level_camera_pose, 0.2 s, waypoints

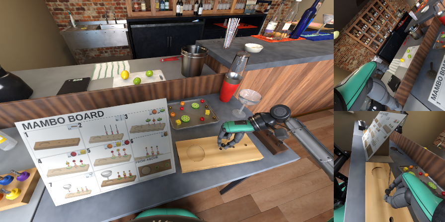R 240 459 260, -20 94 -26, -90 -8 43, 0, tips 16 38 124, 16 60 125, 7 45 63, -10 43 56, -22 42 51. L -422 59 217, -10 93 35, -28 31 -91, 96, tips 15 12 123, 21 -106 124, 4 -106 125, -13 -107 122, -28 -104 102. Base. Head 0 42. Camera 512, 0 70 71, 100 0 0
R560615315480594474410492543000t500500500i500500500m500500500r500500500l500500500 L394515304490593535472531409096t500500500i500500500m500500500r500500500l500500500 B500500500 E500500

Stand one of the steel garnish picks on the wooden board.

R560616315477592467410493543000t500508498i501490497 E499499
